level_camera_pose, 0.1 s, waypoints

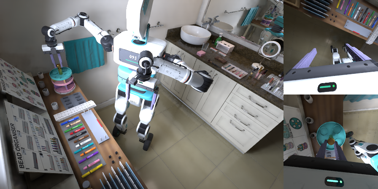R -554 730 1025, 0 100 0, 91 0 40, 31. L 54 608 588, 0 100 0, -92 0 39, 128. Base. Camera 961, 7 68 73, 99 -10 0
R361682506500600500591500540031 L513652397500600500408500539128 B500500500

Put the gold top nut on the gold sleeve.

R361684506500600500592499540000
